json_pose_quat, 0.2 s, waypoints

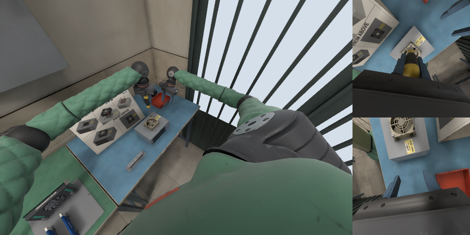R 683 -402 163, -12 41 -91, 96 28 0, 60. L 677 -255 254, 0 0 -100, -67 -74 0, 29. Base. Head -38 50. Camera 124 -55 769, 50 -39 -77, -62 -79 0
{"right": {"position": [0.683, -0.402, 0.163], "rotation": [0.173, -0.584, -0.782, -0.131], "gripper": 0.060}, "left": {"position": [0.677, -0.255, 0.254], "rotation": [0.002, -0.932, 0.361, -0.001], "gripper": 0.029}, "base": [0.000, 0.000, 0.000], "head": [-0.664, 0.872]}

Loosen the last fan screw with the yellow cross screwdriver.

{"right": {"position": [0.684, -0.402, 0.163]}, "left": {"position": [0.677, -0.255, 0.249], "rotation": [-0.001, -0.979, 0.202, 0.001], "gripper": 0.000}}
